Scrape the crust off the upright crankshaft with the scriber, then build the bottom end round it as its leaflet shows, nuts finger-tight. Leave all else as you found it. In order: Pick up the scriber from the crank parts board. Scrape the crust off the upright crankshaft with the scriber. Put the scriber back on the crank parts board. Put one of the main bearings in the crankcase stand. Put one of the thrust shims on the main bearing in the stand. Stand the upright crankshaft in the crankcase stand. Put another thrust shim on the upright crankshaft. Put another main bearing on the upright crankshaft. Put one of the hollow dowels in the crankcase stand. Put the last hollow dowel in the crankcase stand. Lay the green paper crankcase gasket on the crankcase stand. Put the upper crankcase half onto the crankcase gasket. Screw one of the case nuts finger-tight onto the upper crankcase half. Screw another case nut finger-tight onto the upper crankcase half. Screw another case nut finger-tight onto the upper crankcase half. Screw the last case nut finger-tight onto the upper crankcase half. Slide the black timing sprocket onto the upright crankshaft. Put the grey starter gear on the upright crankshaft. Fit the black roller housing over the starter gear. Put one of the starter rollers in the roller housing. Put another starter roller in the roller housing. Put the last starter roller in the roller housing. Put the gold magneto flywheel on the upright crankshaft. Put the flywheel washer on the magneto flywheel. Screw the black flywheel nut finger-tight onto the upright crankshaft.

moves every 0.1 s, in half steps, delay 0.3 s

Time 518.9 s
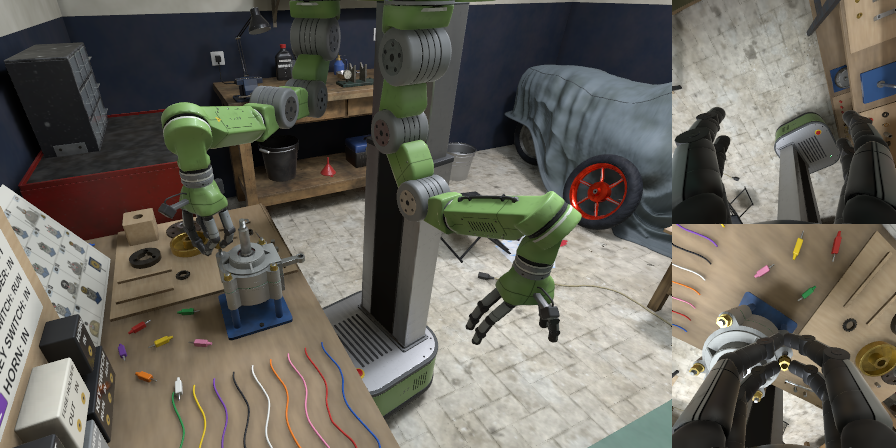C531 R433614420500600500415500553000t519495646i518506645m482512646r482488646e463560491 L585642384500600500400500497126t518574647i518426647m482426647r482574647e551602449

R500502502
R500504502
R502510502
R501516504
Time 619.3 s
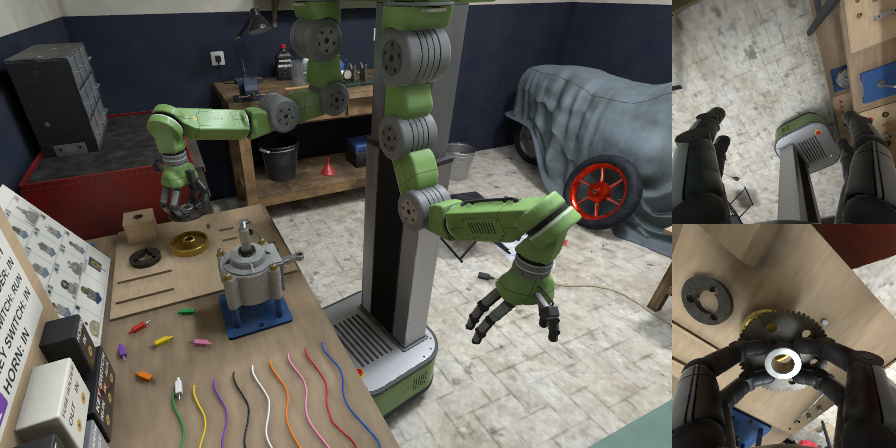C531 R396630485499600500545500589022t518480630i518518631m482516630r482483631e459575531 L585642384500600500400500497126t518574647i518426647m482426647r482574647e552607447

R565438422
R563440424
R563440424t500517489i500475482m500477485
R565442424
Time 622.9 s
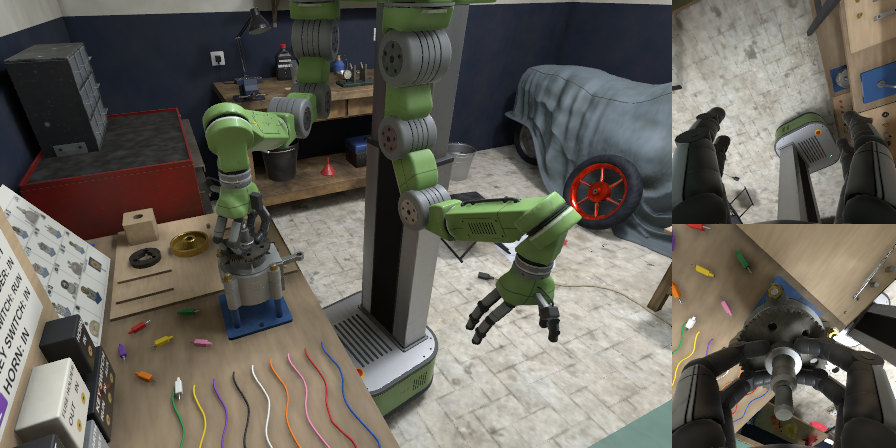C531 R452614418499600501545500589023t517479630i518518631m482516630r482483630e471567491 L585642384500600500400500497126t518574647i518426647m482426647r482574647e551607447

Rt500499500i500501500m500501500r500499500
Rt500497500i500502500m500502500r500498500
Rt500497500i500502500m500503500r500497500
Rt500497500i500503500m500503500r500497500
Rt500495501i500507500m500510500r500492500
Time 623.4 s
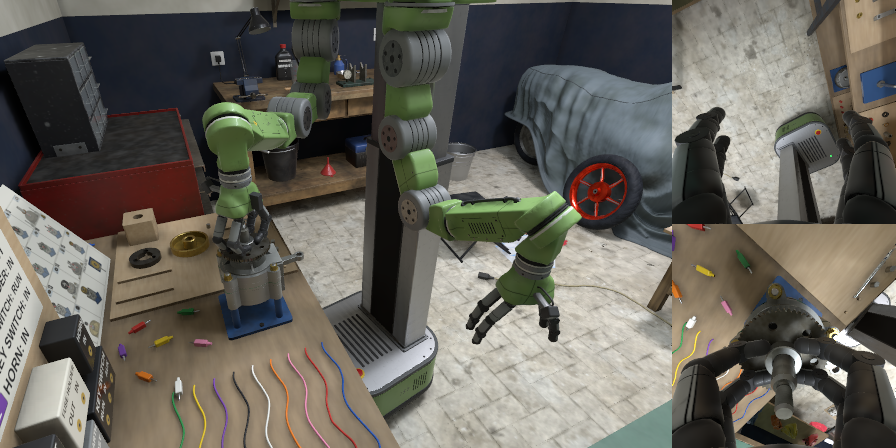C531 R452614418499600501545500589023t517479630i518518631m482516630r482483631e471567491 L585642384500600500400500497126t518574647i518426647m482426647r482574647e551607447

Rt501497500i500506499m500511500
Rt501499500m500506500
hold
hold
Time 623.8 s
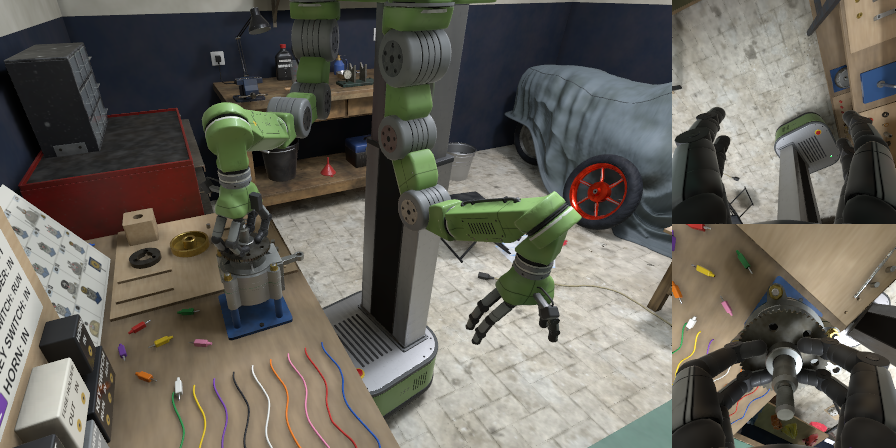C531 R452614418499600501545500589032t517475631i518522631m482521630r482479631e471567491 L585642384500600500400500497126t518574647i518426647m482426647r482574647e551607447

hold
R501490504
R501476504
R502456502
R500438502502500500500
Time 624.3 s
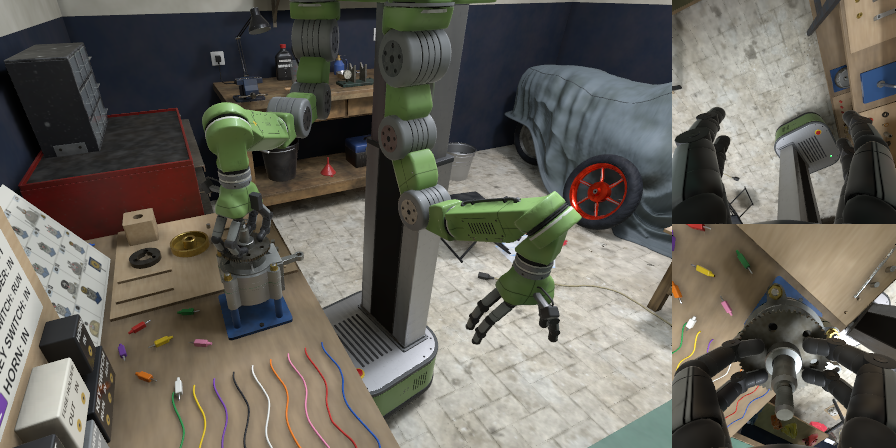C531 R452614418499600501545500589037t518474631i518526630m482527631r482474631e471567491 L585642384500600500400500497126t518574647i518426647m482426647r482574647e551607447

R502432502
R502436502
R501456504500500500500
R499478504
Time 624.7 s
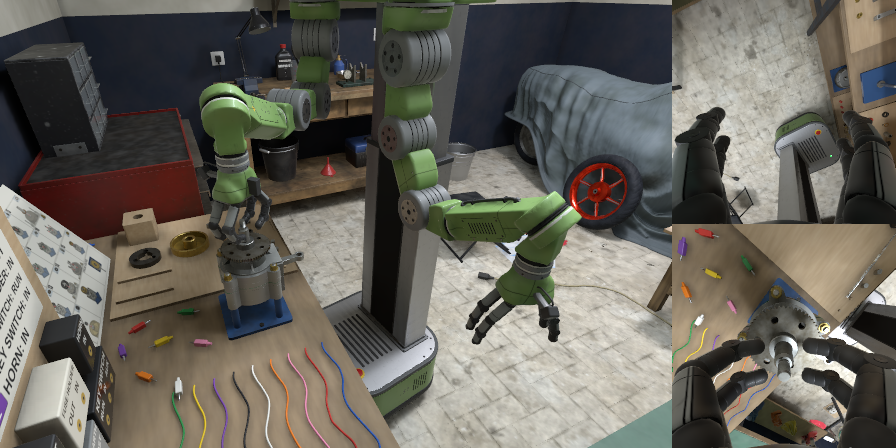C531 R452604418499600501545499589037t518474631i518526630m482527631r482474631e471562490 L585642384500600500400500497126t518574647i518426647m482426647r482574647e551607447

R499494504
hold
hold
R481500515t500496500i500504500m500504500r500496500
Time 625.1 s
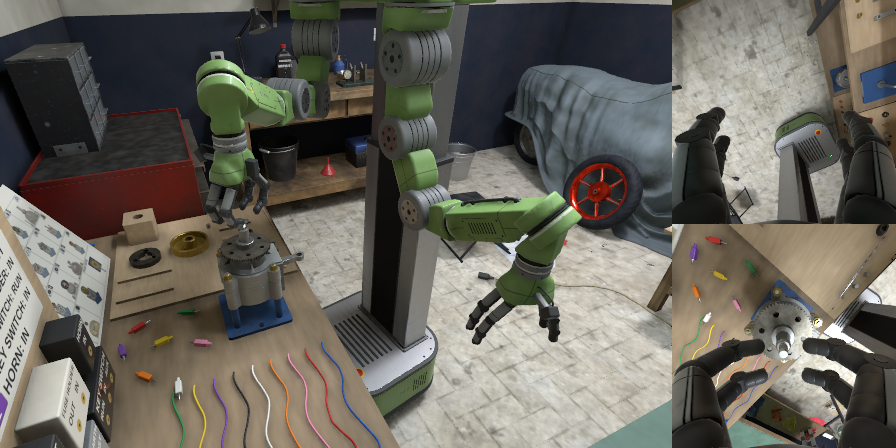C531 R452597418499600501545499589037t518474631i518526630m482527631r482474631e471555490 L585642384500600500400500497126t518574647i518426647m482426647r482574647e551607447

R458500527500498500500t500491504i500510506m500509506r500490506
R436510539500496500500t500489510i500512512m500512512r500487512
R420522546498496500500t500484515i500515514m500515514r500484514
R414532549500496500500t500484511i500513509m500513509r500486509
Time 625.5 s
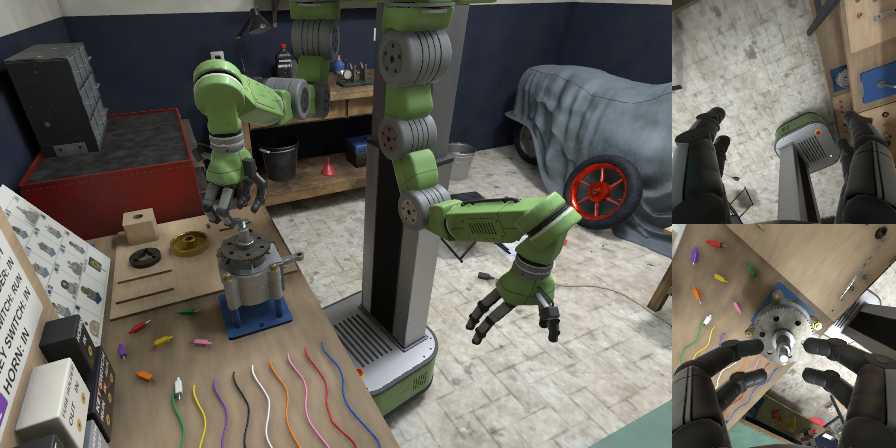C531 R449597420499600502545499589041t518471631i518528631m482529631r482472631e470555490 L585642384500600500400500497126t518574647i518426647m482426647r482574647e551607447

R413536551500496500500t500489505i500511504m500511504r500489504
R414540549500494500500
R414542549500494500500
R414544549500494502500t500498499
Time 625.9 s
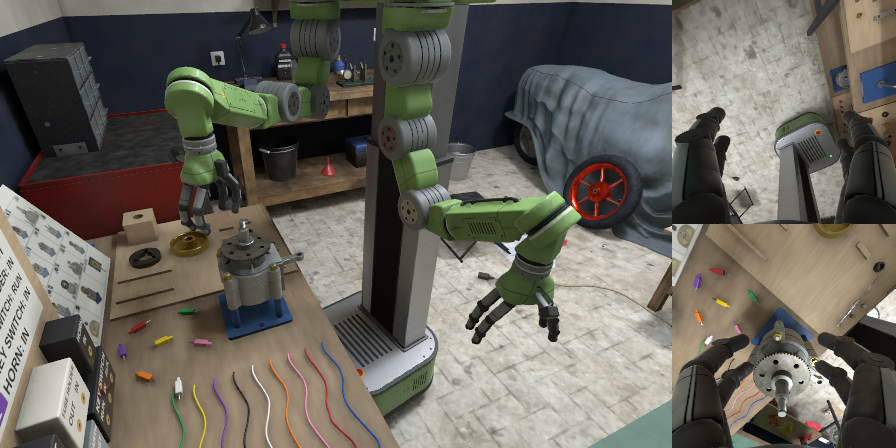C531 R432602429499600501542499591079t518452647i518547646m482547646r482452646e464559496 L585642384500600500400500497126t518574647i518426647m482426647r482574647e551607447

R414544549498496502500
R416546550498496500500t500499500
R416548550500494500500
R418550548500494502500
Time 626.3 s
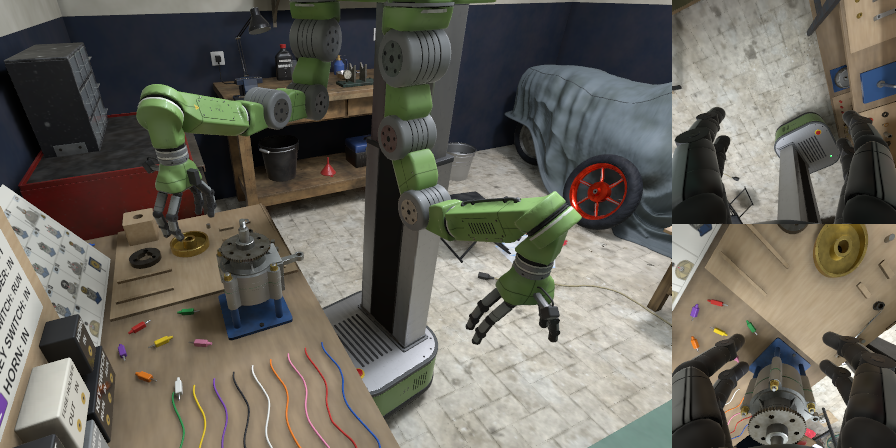C531 R414611438500600501538499592087t518449646i518551646m482551646r482448646e456563501 L585642384500600500400500497126t518574647i518426647m482426647r482574647e551607447

R418550548500494502500
R418552548498494502500
R420554548
R422558547498496502500
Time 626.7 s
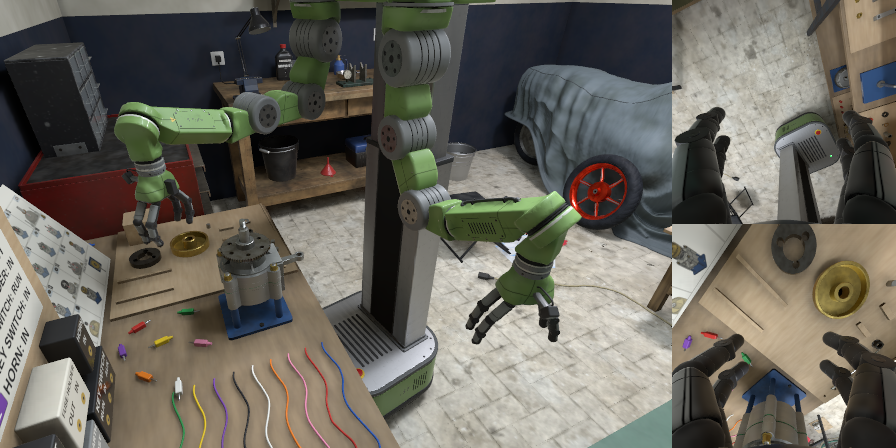C531 R394623449500600501534499594088t518448646i518551646m482551646r482448646e446568505 L585642384500600500400500497126t518574647i518426647m482426647r482574647e552607447

R425558545500496502500
R431560542500496502500
R443558536498496502500
R460552527
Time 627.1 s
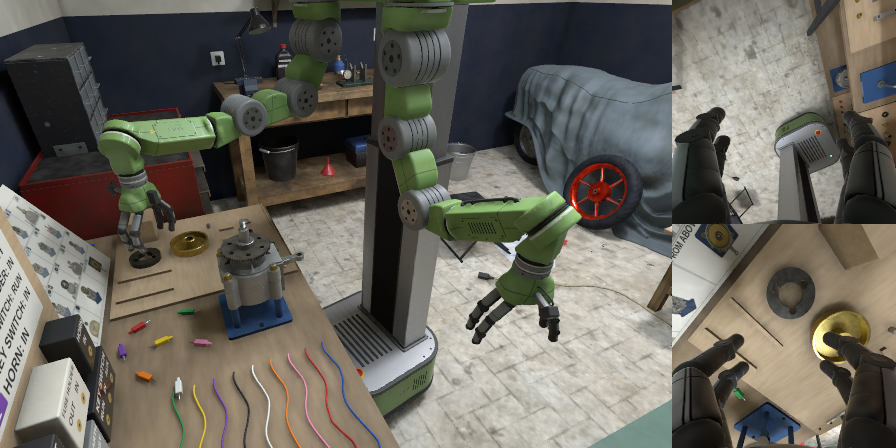C531 R380634457501600500531499595088t518448646i518551646m482551646r482448646e439570508 L585642384500600500400500497126t518574647i518426647m482426647r482574647e552607447

R478540518
R492522509
hold
hold
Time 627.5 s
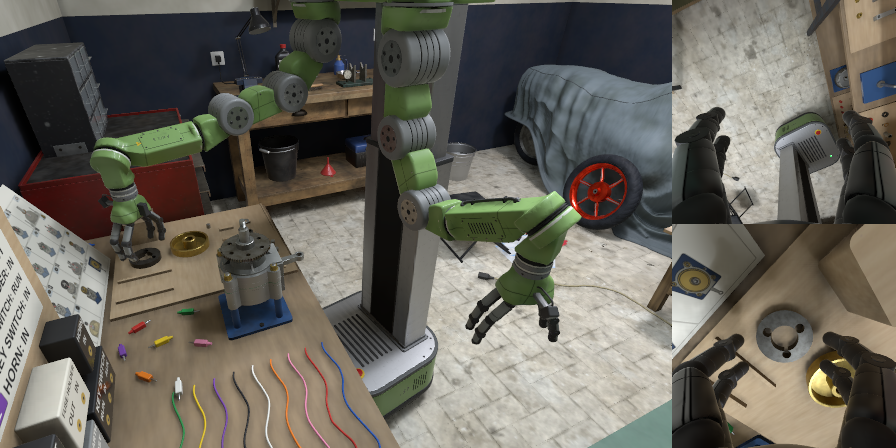C531 R369646464501600500529500596088t518448646i518551646m482551646r482448646e430569509 L585642384500600500400500497126t518574647i518426647m482426647r482574647e552607447

hold
R500514502
R500528502
R500530502
